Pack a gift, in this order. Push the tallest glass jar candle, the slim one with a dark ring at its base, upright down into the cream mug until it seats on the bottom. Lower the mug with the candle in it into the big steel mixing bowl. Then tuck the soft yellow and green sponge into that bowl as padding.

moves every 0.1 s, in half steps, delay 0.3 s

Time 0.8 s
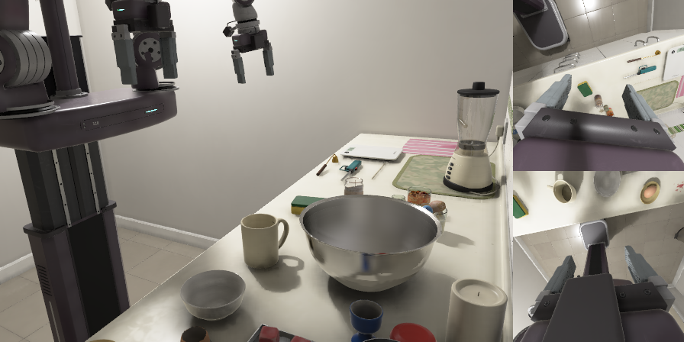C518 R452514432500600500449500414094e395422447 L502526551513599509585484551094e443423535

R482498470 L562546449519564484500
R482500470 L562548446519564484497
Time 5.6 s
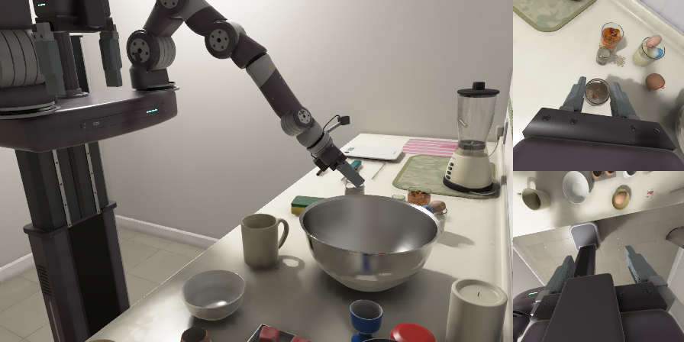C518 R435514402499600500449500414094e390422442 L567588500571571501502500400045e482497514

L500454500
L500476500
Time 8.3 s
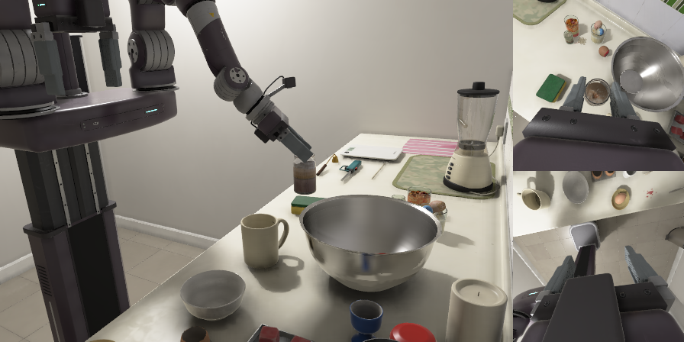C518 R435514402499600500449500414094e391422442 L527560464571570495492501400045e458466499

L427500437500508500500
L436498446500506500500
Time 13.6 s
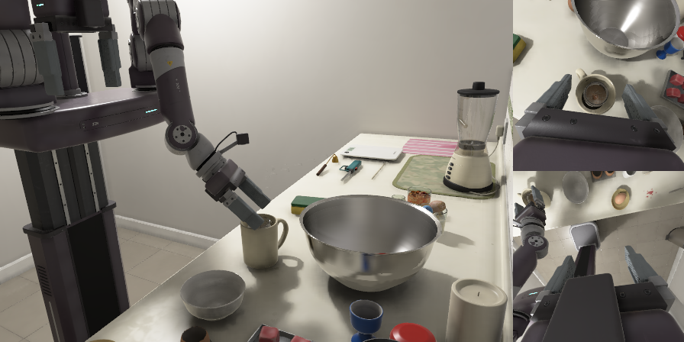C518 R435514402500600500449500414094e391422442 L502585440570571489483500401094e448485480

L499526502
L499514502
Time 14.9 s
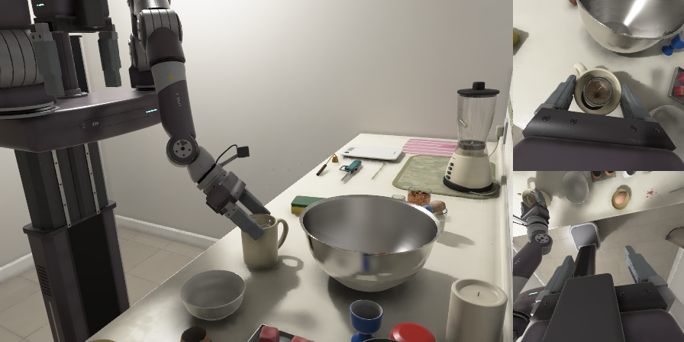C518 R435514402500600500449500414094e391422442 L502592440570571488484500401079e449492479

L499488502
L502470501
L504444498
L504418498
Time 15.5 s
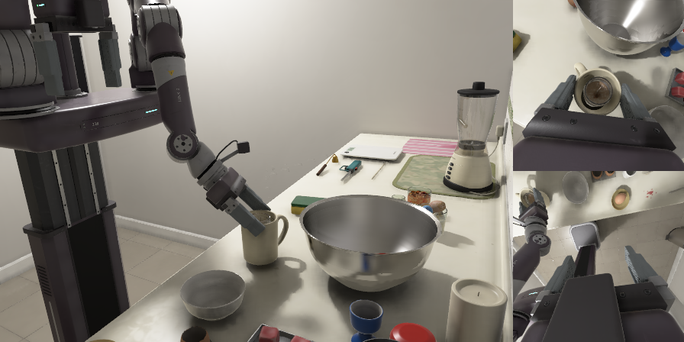C518 R435514402499600500449500414094e391422442 L502588440569571488483500401079e449489479

L515396493
L528402488
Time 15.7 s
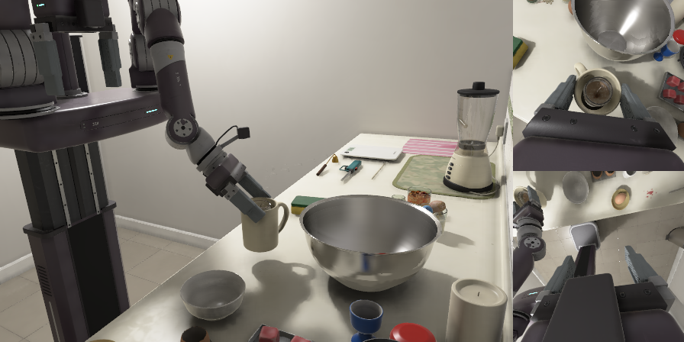C518 R435514402499600500449500414094e390422442 L503579440569571488483500401079e448483481

L551420480
L579452473498502499500
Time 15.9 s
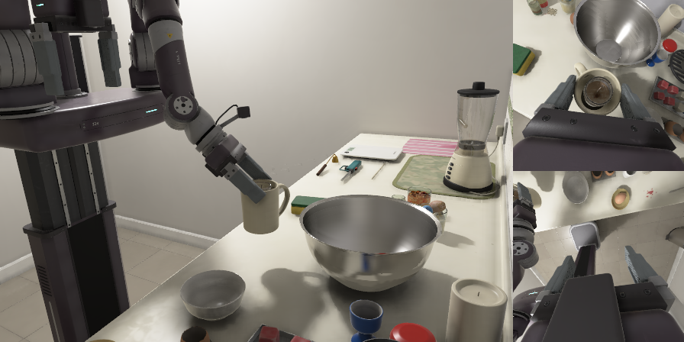C518 R435514402500600500449500414094e391422442 L504566439569571488483500401079e448470484

L598478467
L603492464498502499500
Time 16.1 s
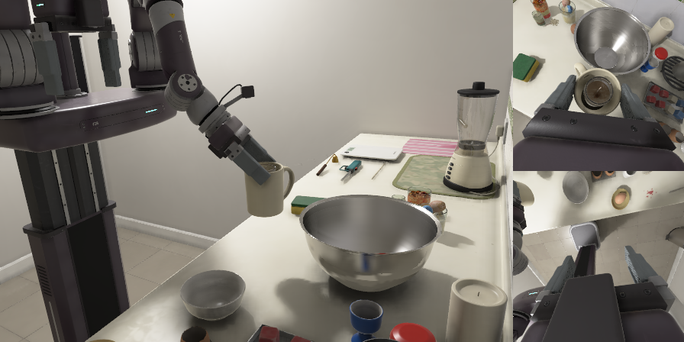C518 R435514402500600500449500414094e391422442 L507559438569571489484500401079e448467485

L603494464498502499500
L603494464
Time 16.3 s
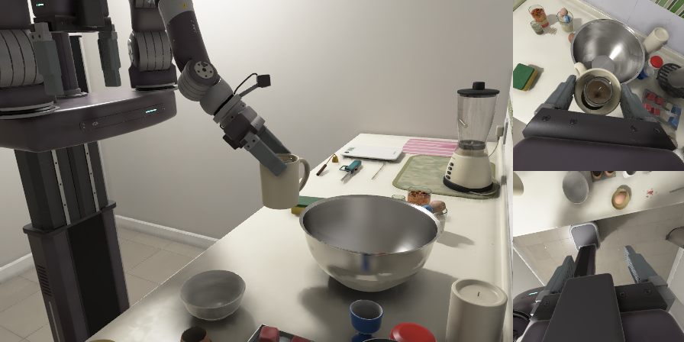C518 R435514402500600500449500414094e391422442 L516556435569571488483500401079e452465484

L596494466497504498500
L590494469
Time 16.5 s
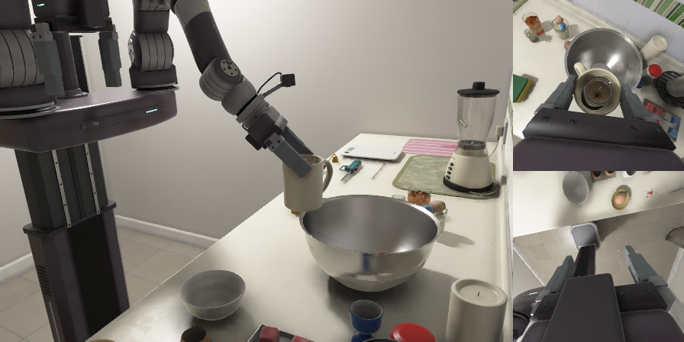C518 R435514402500600500449500414094e391422442 L528556431569571488483501401079e458468482

L575492475
L553492482
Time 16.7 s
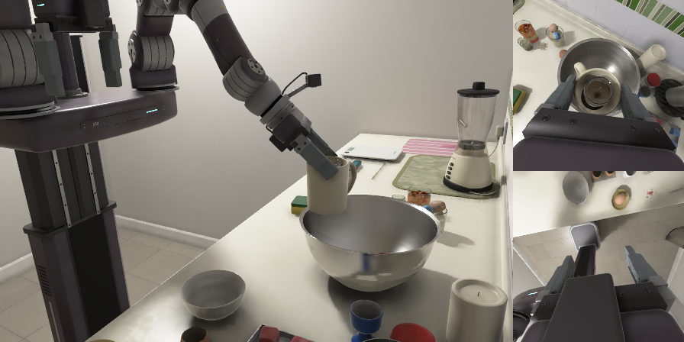C518 R435514402500600500449500414094e390422442 L539556427569572488482501402079e465472479

L530492490500502497500
L510492497
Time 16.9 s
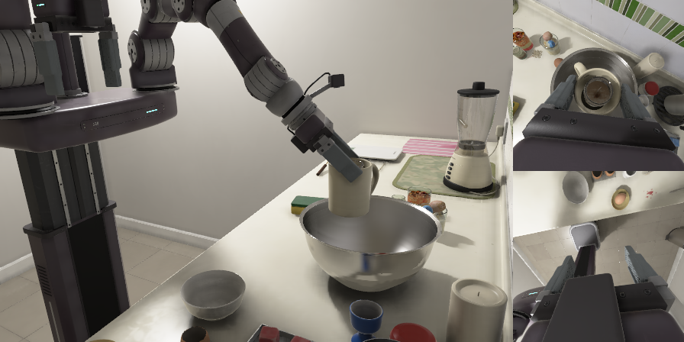C518 R435514402500600500449500414094e390422443 L548557424569571487482500402079e471476477

hold
hold
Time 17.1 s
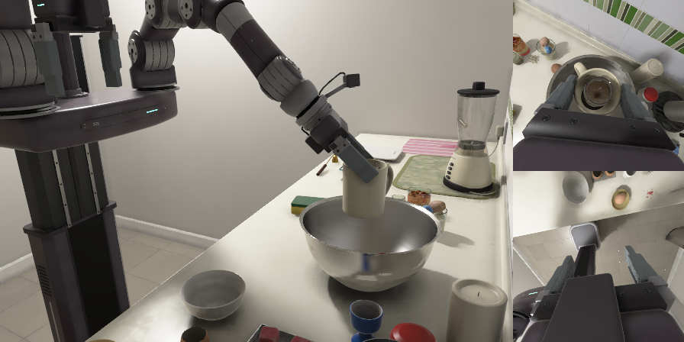C518 R435514402500600500449500414094e390422443 L553557422569571487481500402079e474480476

hold
L499514502
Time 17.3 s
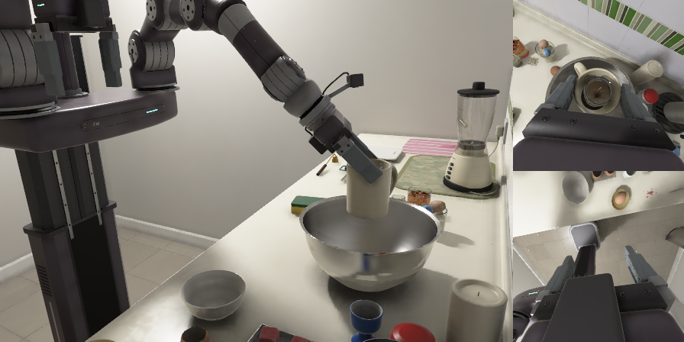C518 R435514402500600500449500414094e390422443 L554556422569571487481501402079e475481475

L499536502
L499562504
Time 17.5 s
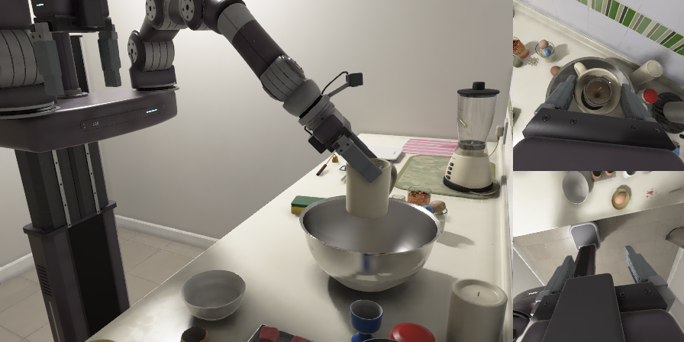C518 R435514402500600500449500414094e390422443 L554556422569571487481500402079e475481475

L500576503
L498586503
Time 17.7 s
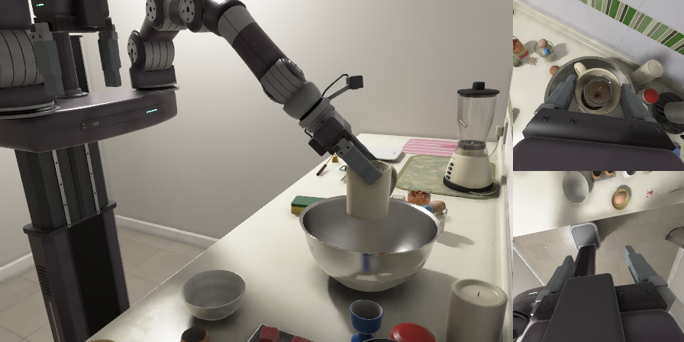C518 R435514402500600500449500414094e390422443 L554560422569571487481500402079e475484475

L495586504
L495578504
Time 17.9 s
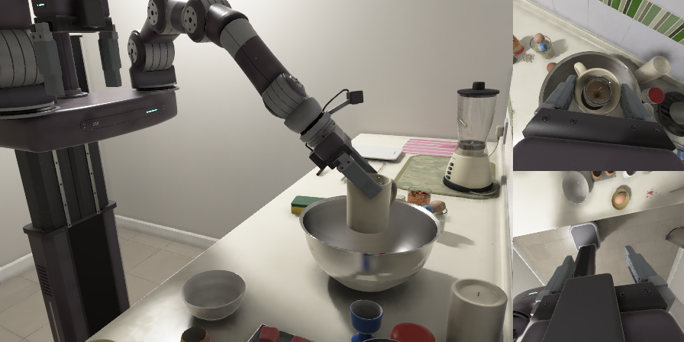C518 R435514402500600500449500414094e390422443 L554566422569571487481501402079e476487475

L495564504
L496544505
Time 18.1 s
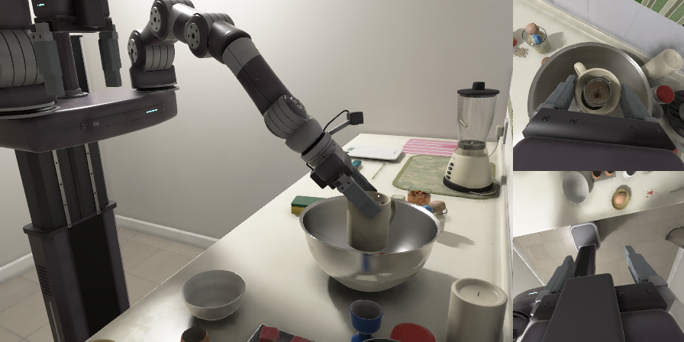C518 R435514402500600500449500414094e390422443 L555576422569571487481500402079e477495474

L496526505
L496514502
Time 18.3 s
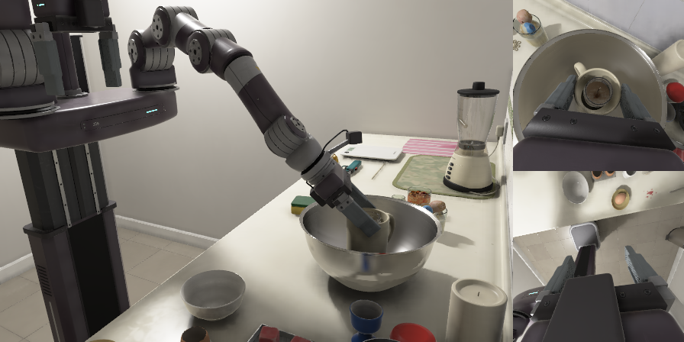C518 R435514402500600500449500414094e390422443 L554584422569571487481500402079e477503473

L496510502
L498504503
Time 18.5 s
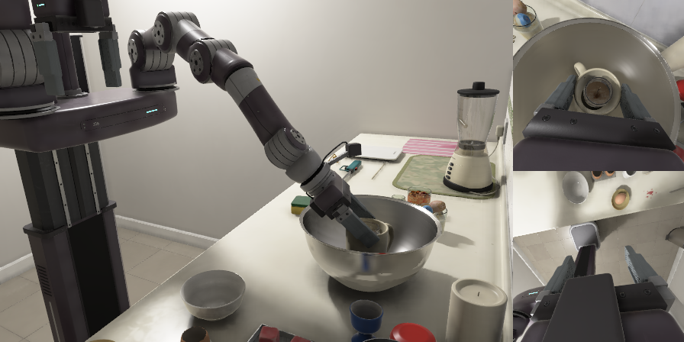C518 R435514402500600500449500414094e390422443 L554589422569571487481500402079e477509473

hold
hold
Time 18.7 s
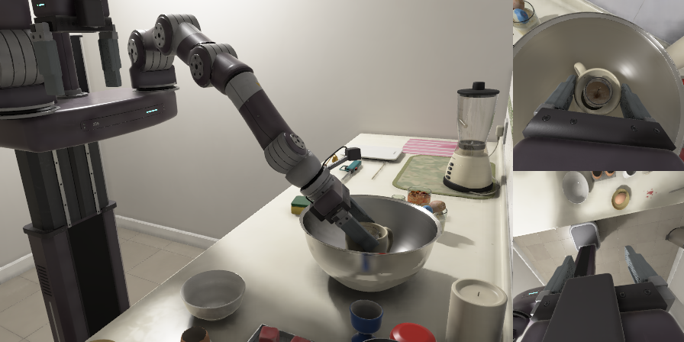C518 R435514402500600500449500414094e390422443 L554591422570571487481500402079e477511473

hold
L499496502
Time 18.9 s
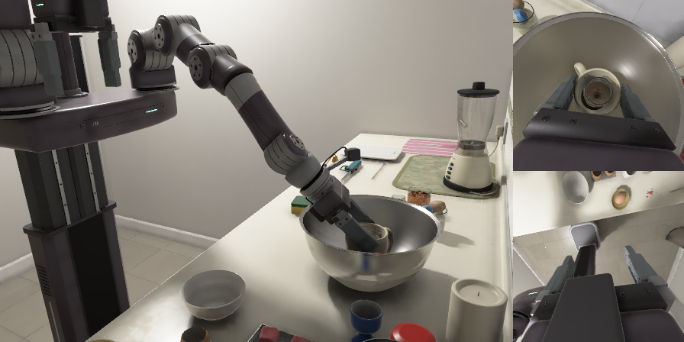C518 R435514402500600500449500414094e390422443 L554590422570570487481500402079e477511473

hold
L498496503498500499500
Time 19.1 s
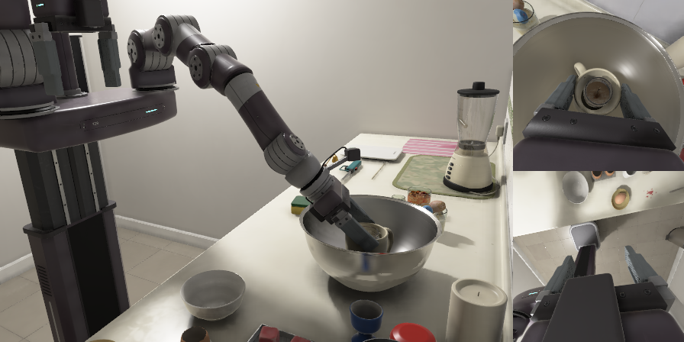C518 R435514402500600500449500414094e390422442 L554591422570570487481500402079e477511473

hold
L498496503500500500500
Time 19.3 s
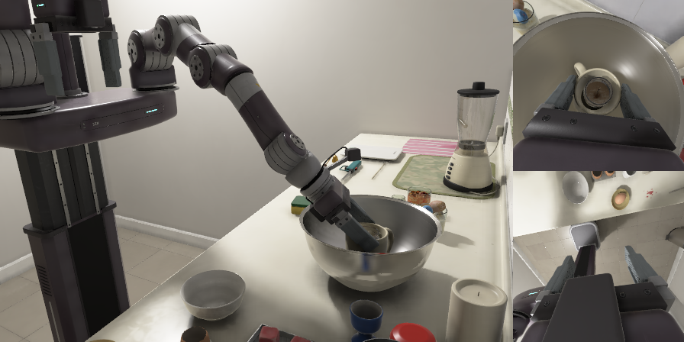C518 R435514402499600500449500414094e390422442 L554591422570571487481501402079e477511473

hold
hold
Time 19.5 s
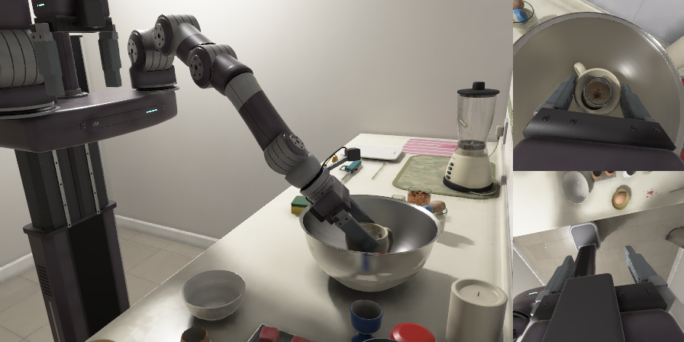C518 R435514402500600500449500414094e390422442 L554590422570570486481500402079e477511473

hold
L499498502500500500515
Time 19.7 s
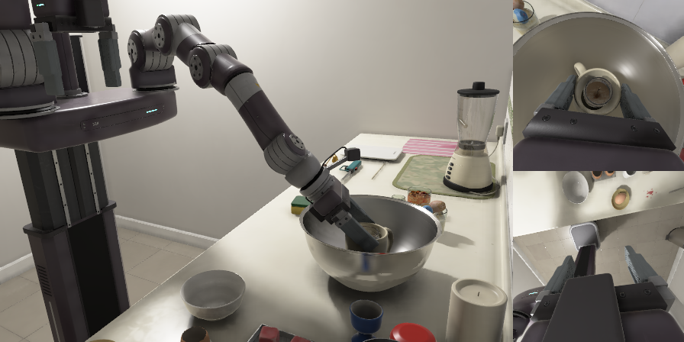C518 R435514402500600500449500414094e390422443 L554591422570570487481501402079e477511473

hold
hold
hold
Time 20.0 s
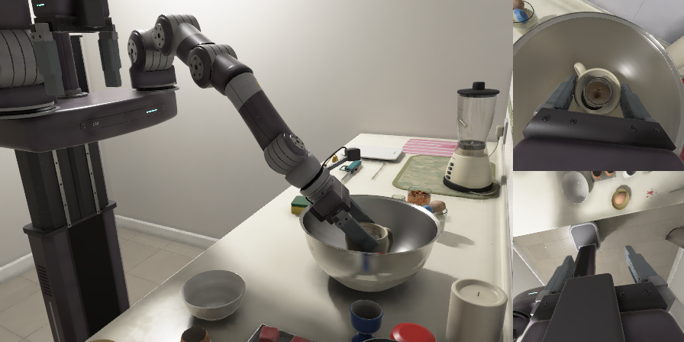C518 R435514402500600500449500414094e390422443 L554591422570570487481501402079e477511473

L498494503
L496482505
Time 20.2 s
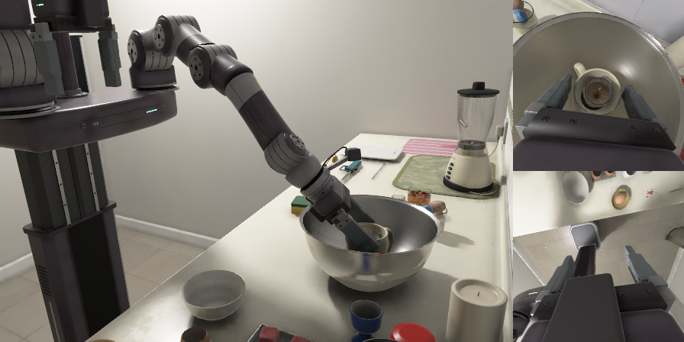C518 R435514402500600500449500414094e390422443 L554590422570571487481501402094e477511473

L494466505
L490440507
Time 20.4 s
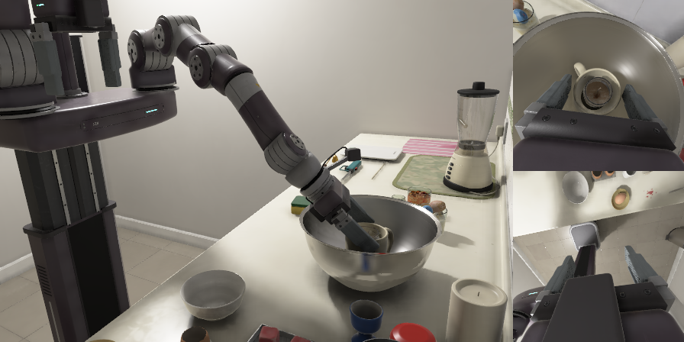C518 R435514402500600500449500414094e390422442 L554590422570571487481501402094e477511473

L485424514499500502500
L480420535
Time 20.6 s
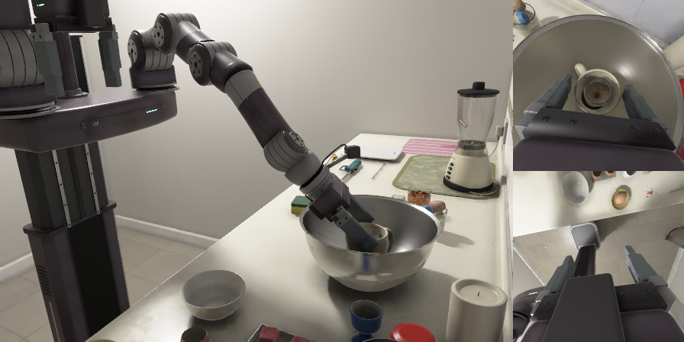C518 R435514402500600500449500414094e390422442 L554588422570571487481501402094e477509473

L475434561
L474458587
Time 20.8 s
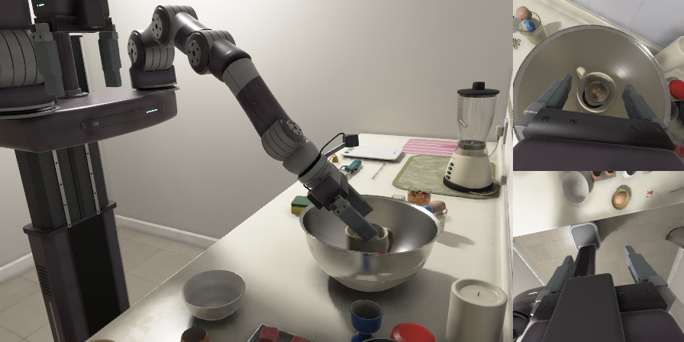C518 R435514402499600500449500414094e390422442 L553582423570570486480500402094e476503473

L473482602502500501500
L474496607
